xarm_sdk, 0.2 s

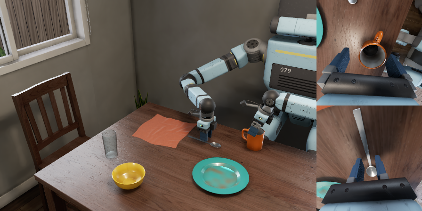R 598 -283 35, 0 0 -100, -100 1 0, 30. L 514 -66 117, 2 -30 -95, -100 -7 0, 94. Camera 1816 352 939, -70 -53 -47, -59 81 -3
right.set_servo_cartesian([597.9, -282.7, 35.5, 180.0, -0.3, -90.4])
right.set_gripper_position(275)
left.set_servo_cartesian([513.6, -66.0, 117.1, -179.9, -17.5, -86.1])
left.set_gripper_position(850)

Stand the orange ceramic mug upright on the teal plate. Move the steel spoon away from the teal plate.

right.set_servo_cartesian([597.9, -282.5, 18.4, 180.1, -0.3, -90.4])
left.set_servo_cartesian([510.9, -69.0, 91.1, -180.2, -17.3, -86.2])
